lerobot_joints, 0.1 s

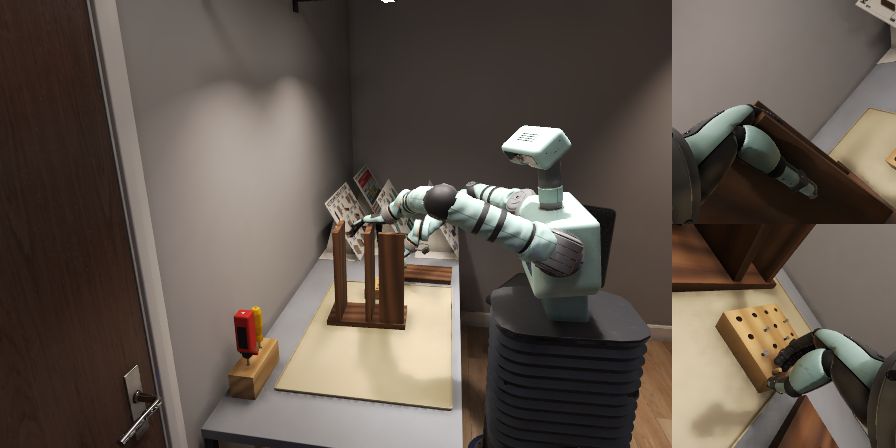R joints 61 78 -71 112 63 -50 66, 509 -274 56, 0 0 -100, 97 25 0, 17, tips 13 25 105, 20 54 105, 5 54 105. L joints 121 29 -99 86 77 -67 109, 593 -80 273, 29 -7 -95, -94 18 -30, 81, tips 13 10 103, 17 -89 104, 4 -90 105. Torso joints 230. Base. Camera 356 1437 821, 21 -93 -31, -98 -21 -4
{"right_j1.pos": 60.9, "right_j2.pos": 77.7, "right_j3.pos": -70.9, "right_j4.pos": 112.0, "right_j5.pos": 62.8, "right_j6.pos": -50.4, "right_j7.pos": 65.5, "right_grip.pos": 21, "right_thumb_x.pos": 12.9, "right_thumb_y.pos": 24.6, "right_thumb_z.pos": 104.6, "right_index_x.pos": 19.8, "right_index_y.pos": 54.3, "right_index_z.pos": 105.2, "right_middle_x.pos": 5.2, "right_middle_y.pos": 54.2, "right_middle_z.pos": 105.2, "left_j1.pos": 121.5, "left_j2.pos": 28.9, "left_j3.pos": -99.1, "left_j4.pos": 85.8, "left_j5.pos": 77.5, "left_j6.pos": -66.7, "left_j7.pos": 108.7, "left_grip.pos": 100, "left_thumb_x.pos": 12.6, "left_thumb_y.pos": 10.4, "left_thumb_z.pos": 103.2, "left_index_x.pos": 17.5, "left_index_y.pos": -89.1, "left_index_z.pos": 104.1, "left_middle_x.pos": 3.6, "left_middle_y.pos": -89.5, "left_middle_z.pos": 105.3, "t1.pos": 230.3, "forward.pos": 0.0, "left.pos": 0.0, "turn_left.pos": 0.0}

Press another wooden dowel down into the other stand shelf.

{"right_j1.pos": 61.2, "right_j2.pos": 77.5, "right_j3.pos": -71.0, "right_j4.pos": 111.3, "right_j5.pos": 63.5, "right_j6.pos": -50.1, "right_j7.pos": 64.6, "right_grip.pos": 21, "right_thumb_x.pos": 12.9, "right_thumb_y.pos": 24.7, "right_thumb_z.pos": 104.6, "right_index_x.pos": 19.8, "right_index_y.pos": 54.3, "right_index_z.pos": 105.1, "right_middle_x.pos": 5.2, "right_middle_y.pos": 54.7, "right_middle_z.pos": 105.4, "left_j1.pos": 120.4, "left_j2.pos": 27.5, "left_j3.pos": -100.2, "left_j4.pos": 85.5, "left_j5.pos": 75.1, "left_j6.pos": -66.8, "left_j7.pos": 110.6, "left_grip.pos": 100, "left_thumb_x.pos": 12.6, "left_thumb_y.pos": 9.7, "left_thumb_z.pos": 103.5, "left_index_x.pos": 17.4, "left_index_y.pos": -89.4, "left_index_z.pos": 104.7, "left_middle_x.pos": 3.6, "left_middle_y.pos": -89.7, "left_middle_z.pos": 105.3, "t1.pos": 229.2, "forward.pos": 0.0, "left.pos": 0.0, "turn_left.pos": 0.0}
